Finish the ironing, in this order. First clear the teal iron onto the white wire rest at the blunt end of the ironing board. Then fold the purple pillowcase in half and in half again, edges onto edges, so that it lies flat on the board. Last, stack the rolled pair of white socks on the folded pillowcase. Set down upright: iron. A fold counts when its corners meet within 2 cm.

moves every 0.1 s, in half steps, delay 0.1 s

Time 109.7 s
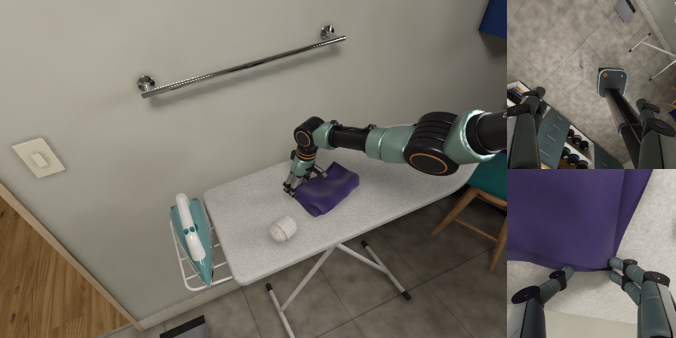C542 R516682425485598510430497428051t500466646i512534647m488533647e578598365 L493572209500600500539500592126t500575645i512426647m488426647e532499142

R495480507
R494476508t500501500
R497470507
R498464504
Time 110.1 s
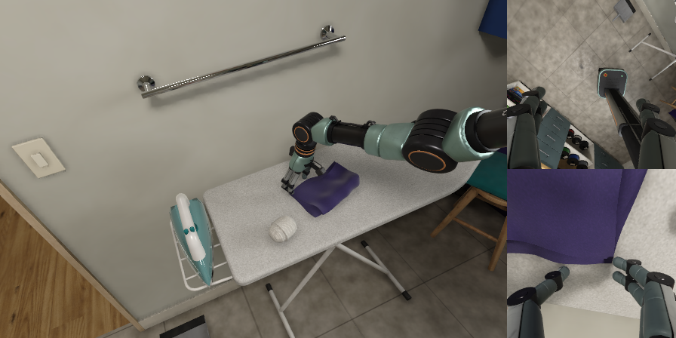C542 R515679427485598510430497428063t500459646i512539647m488539647e577597366 L493572209500600500539500592126t500575645i512426647m488426647e532499142

R502466501
R502472501
R503484499
hold
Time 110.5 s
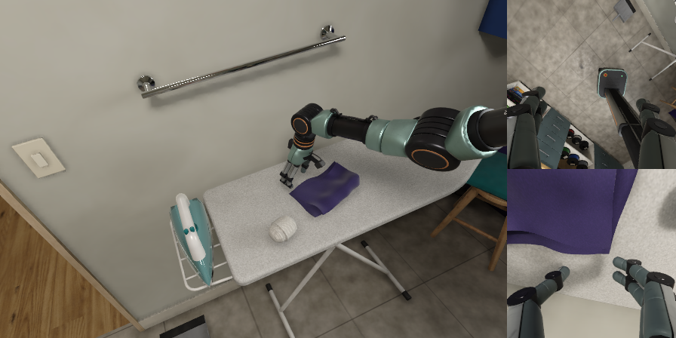C542 R515672427485598511430497428062t500459646i512539647m488539647e579597367 L493572209500600500539500592126t500575645i512426647m488426647e532499142

hold
hold
R509508493504500495500
R516520487508502491500
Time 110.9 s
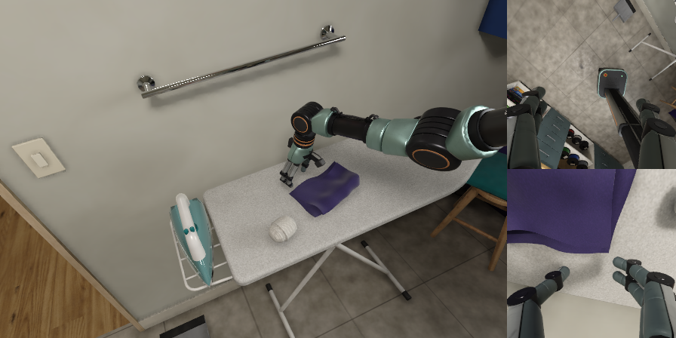C542 R515672427486598511430498428062t500459646i512539647m488539647e580597367 L493572209500600500539500592126t500575645i512426647m488426647e532499142

R520528484511502489500
R516526487510502491500
R511524489
R506520496
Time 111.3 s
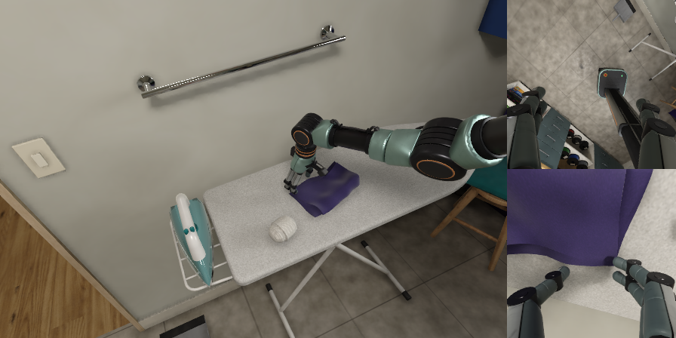C542 R518678425492598517429507429062t500459646i512539647m488539647e581600364 L493572209500600500539500592126t500575645i512426647m488426647e532499142

R504512500
hold
R501498498501500498500
hold
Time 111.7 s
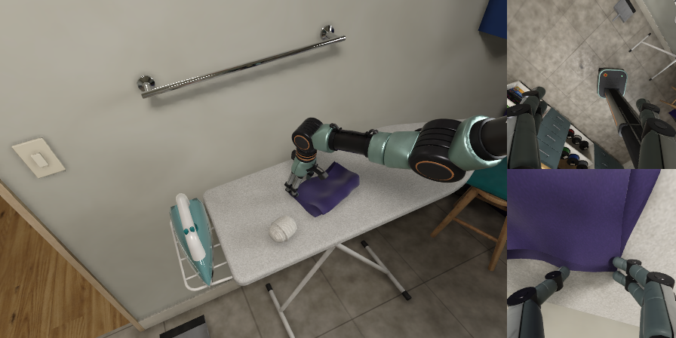C542 R519680425493598517429507430062t500459646i512539647m488539647e580601363 L493572209500600500539500592126t500575645i512426647m488426647e532499142

hold
R503498499
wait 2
R503502499
R502502501
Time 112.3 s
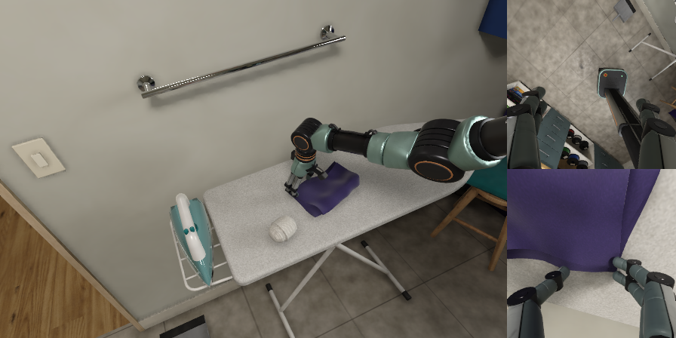C542 R519680425494598518429508430062t500459646i512539647m488539647e580600363 L493572209500600500539500592126t500575645i512426647m488426647e532499142

R500500504
R499498506
R501498507
R500498504
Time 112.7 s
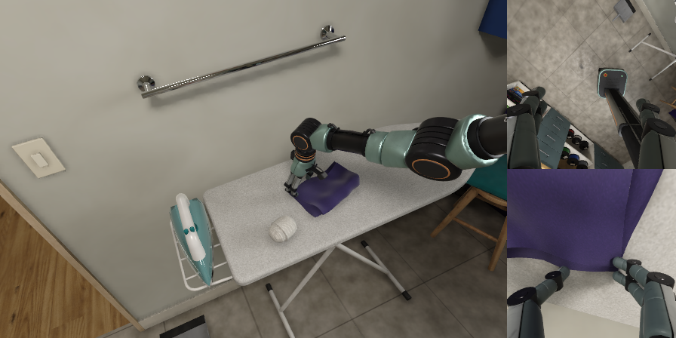C542 R519681426494598518429508430062t500459646i512539647m488539647e578600363 L493572209500600500539500592126t500575645i512426647m488426647e532499142

hold
hold
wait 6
R503500499
R502502501
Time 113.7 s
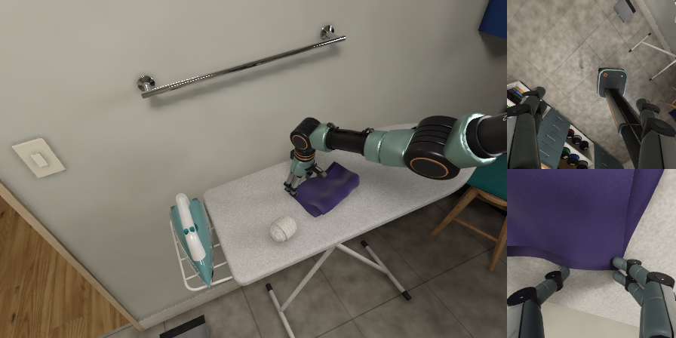C542 R518681426494598518429508430062t500459646i512539647m488539647e578599364 L493572209500600500539500592126t500575645i512426647m488426647e532499142

R500500504
R500498504
R499498506
hold
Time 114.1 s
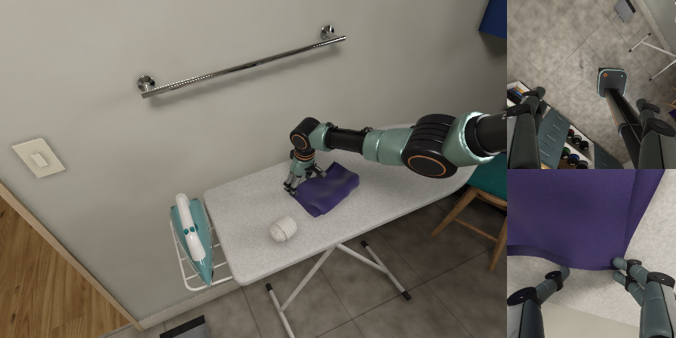C542 R518681427494598518429508430063t500459646i512539647m488539647e576598364 L493572209500600500539500592126t500575645i512426647m488426647e532499142

hold
hold
hold
R503484499t500494500i500507500m500506500
R503468499t500486500i500517500m500515500
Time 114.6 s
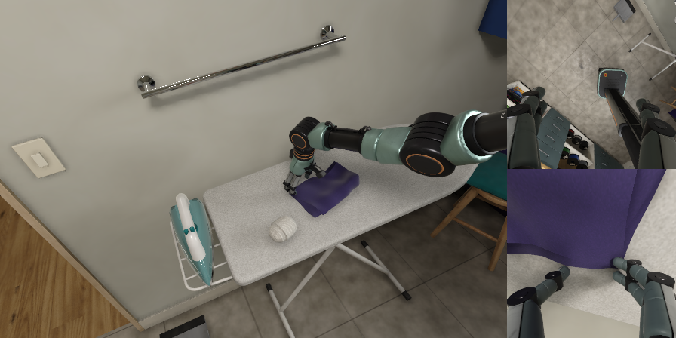C542 R518681427494598518429508430063t500459646i512539647m488539647e576597364 L493572209500600500539500592126t500575645i512426647m488426647e532499142

R497454497t500482500i500520500m500518500
R492450494i500513500
R489454495
R491464496i500501500
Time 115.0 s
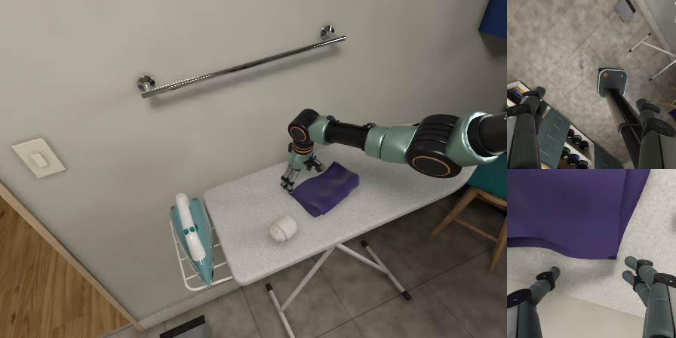C542 R517673427493598518429508430096t500443646i512557647m488555647e579599364 L493572209500600500539500592126t500575645i512426647m488426647e532499142

R495480496
hold
R503498499
hold
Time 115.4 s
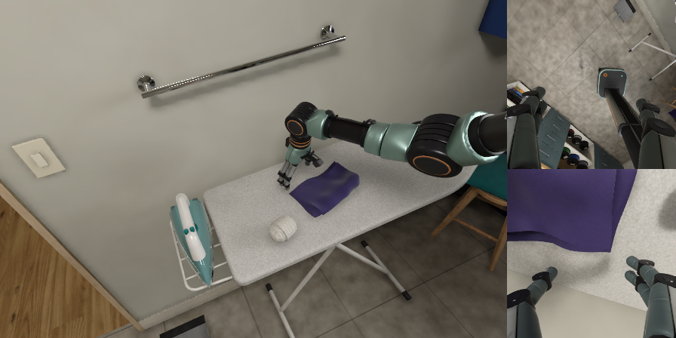C542 R515669426494598518429508430100t500441646i512558647m488557647e579599365 L493572209500600500539500592126t500575645i512426647m488426647e532499142

R501498498499502502500
R498494488499512502500
R494490478497522501500
R489486465497536503500
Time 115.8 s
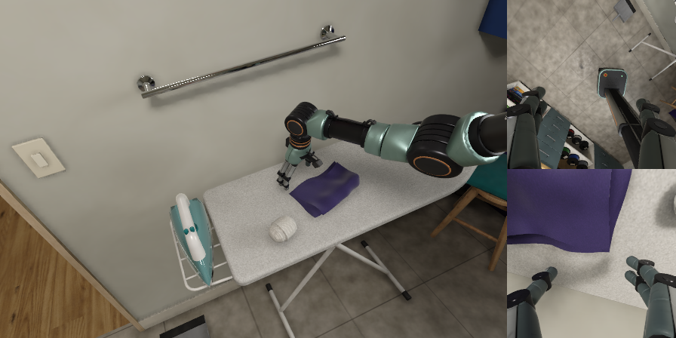C542 R515668425494598518426507434100t500441646i512558647m488557647e579599364 L493572209500600500539500592126t500575645i512426647m488426647e532499142

R486482457495546502500
R485480448492552503500
R482476445492558503500
R483478443492560503500
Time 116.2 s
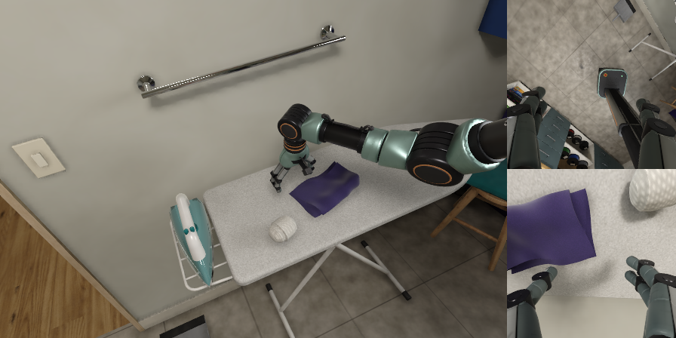C542 R512665416497599515408503461100t500441646i512558647m488557647e578601361 L493572209500600500539500592126t500575645i512426647m488426647e532499142

R480478444492560503500
R482482445492558503500
R480486444494560504500
R482494445494558504500
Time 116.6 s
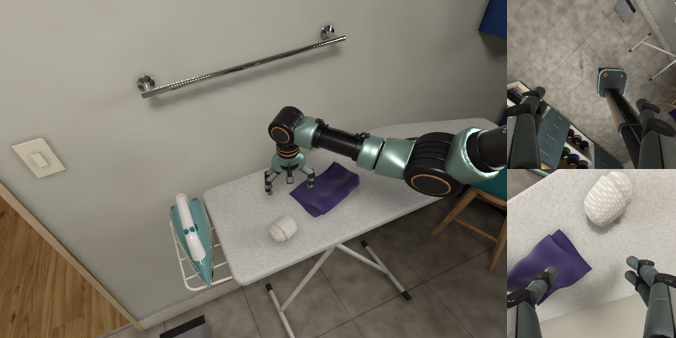C542 R508661404500599510400500503100t500441646i512558647m488558647e576603357 L493572209500600500539500592126t500575645i512426647m488426647e532499142

R481498442491558505500
R480500439491560505500
R480498439492560503500
R484500445492554503500
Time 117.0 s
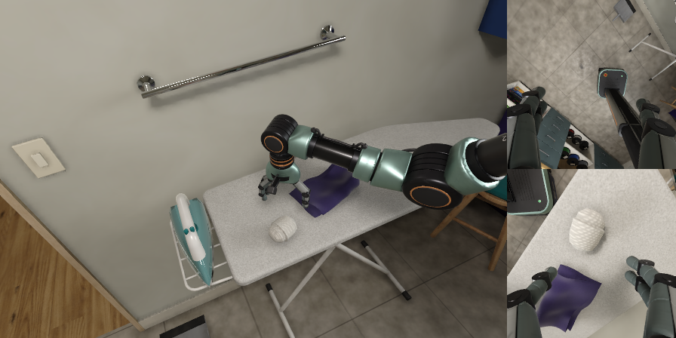C542 R503661392500600505410498544100t500441646i512558647m488557647e573605351 L493572209500600500539500592126t500575645i512426647m488426647e532499142

R485500452494548504500
R489500465495536502500
R493498475496526500500
R497498488497514501500
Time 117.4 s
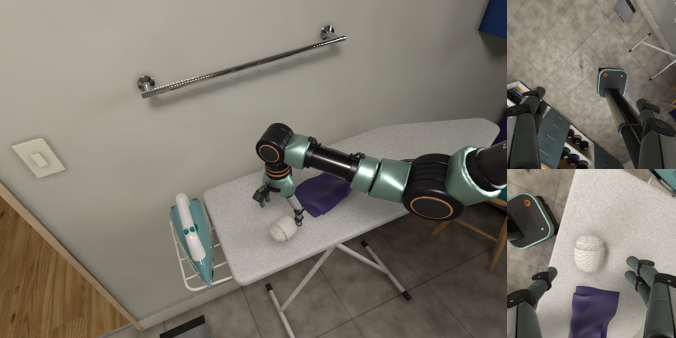C542 R500661383500600500428500569100t500441646i512558647m488557647e571607346 L493572209500600500539500592126t500575645i512426647m488426647e532499142

hold
R503498499
hold
R504502500t500506500i500497500m500496500
R504516502i500496500m500495500
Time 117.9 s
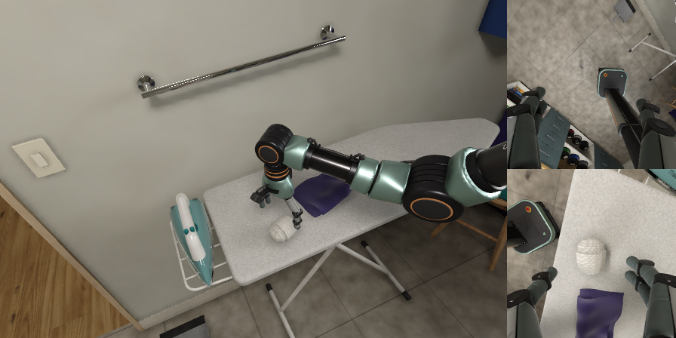C542 R500661382499600500431500572100t500441646i512558647m488557647e571607345 L493572209500600500539500592126t500575645i512426647m488426647e532499142

R504534502m500495500
R504548500i500496500m500496500
R504554500501500498500t500501500i500496500
R504550500t500501500
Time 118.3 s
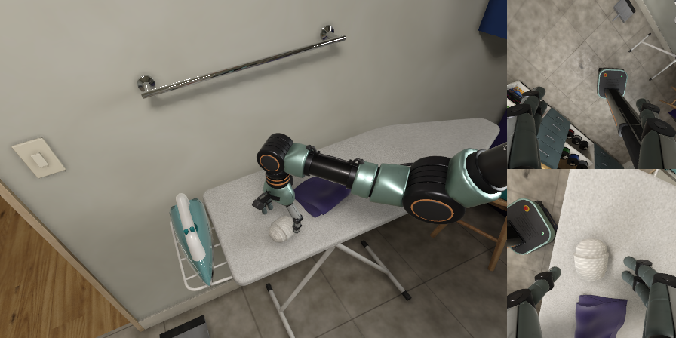C542 R500669382500600500431500572089t500446646i512554647m488552647e571607345 L493572209500600500539500592126t500575645i512426647m488426647e532499142

R504544502m500497500
R504536502t500501500m500499500
R503532499t500503500i500497500m500497500
R503518499t500501500i500499500m500501500
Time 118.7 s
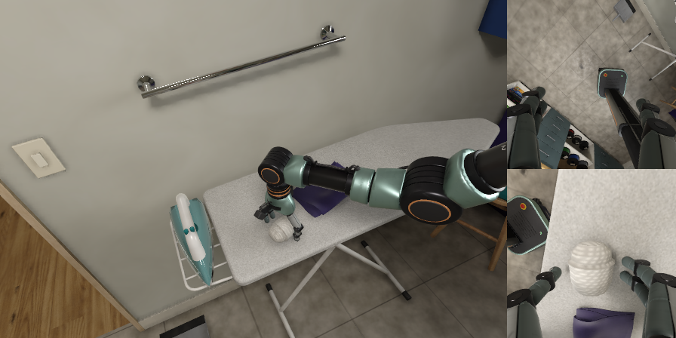C542 R501677382501600500431501572087t500447646i512552647m488550647e570607344 L493572209500600500539500592126t500575645i512426647m488426647e532499142

hold
Ri500501500
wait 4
R502498501
hold
hold
R504498502t500509500i500492500m500491500
Rt500512500i500489500m500488500
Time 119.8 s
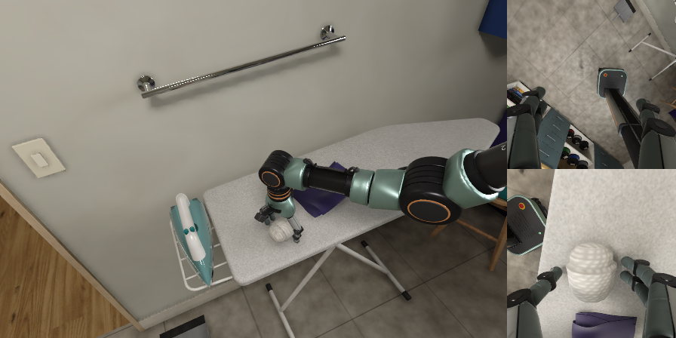C542 R501680382500600500431500572086t500448646i512551647m488551647e569607344 L493572209500600500539500592126t500575645i512426647m488426647e532499142

Rt500511500i500489500m500488500
Ri500488500m500488500
Rt500504500i500489500m500495500
Rt500509500i500495500m500495500
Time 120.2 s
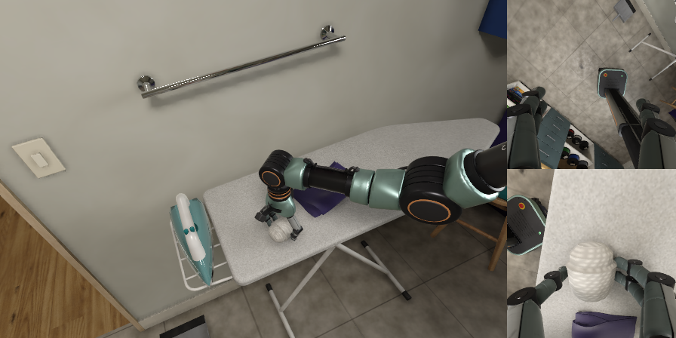C542 R501680382500600500431500572063t500459646i512539647m488538647e569607344 L493572209500600500539500592126t500575645i512426647m488426647e532499142

Rt500504500i500495500m500495500
Rt500505500
Rt500503499i500496499m500497499
Rt500507499i500494499m500495499
Rt500510498i500491498m500493499
Rt500510498m500493499
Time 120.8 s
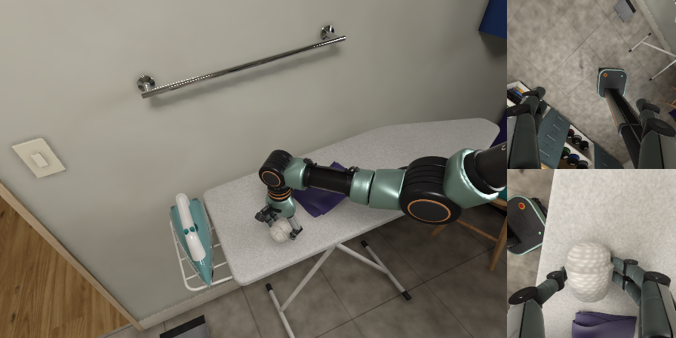C542 R501680382500600500431500572054t500463646i512533647m488534646e569607344 L493572209500600500539500592126t500575645i512426647m488426647e532499142

Rt500510498i500492499m500493499
Rm500493499
R502488501t500509499i500493499m500493499
R502468501i500493499m500493499
R504448502t500509499i500493499m500493499
R507434503501500503500i500492499m500493499
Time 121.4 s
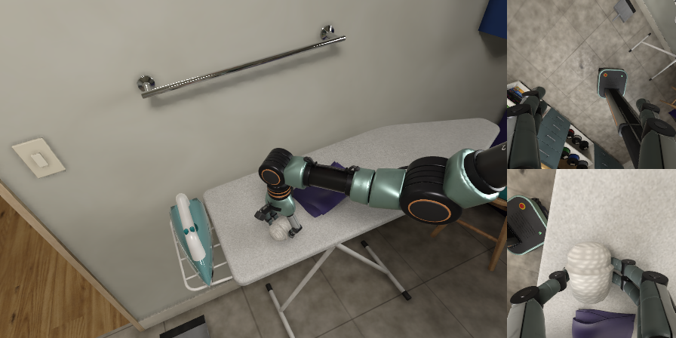C542 R501678382500600500431500572048t500466645i512531646m488532646e570607344 L493572209500600500539500592126t500575645i512426647m488426647e532499142

R521438518m500493499
R542454540500504500500t500508499m500493499
R559474560498506499500t500507499
R569486573498508499500t500506499i500495499m500495499
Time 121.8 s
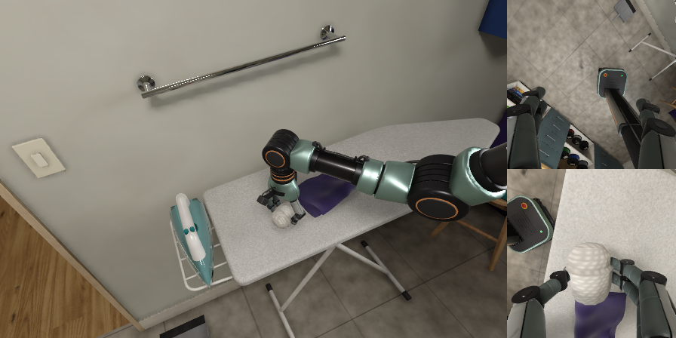C542 R505666386499600501431499573046t500467645i512529646m488530646e575608348 L493572209500600500539500592126t500575645i512426647m488426647e532499142

R574494575498508499500t500505499i500496499
R574496575500508500500t500503500i500497500m500497500
R575498573500506500500
R575496573500508500500t500505499
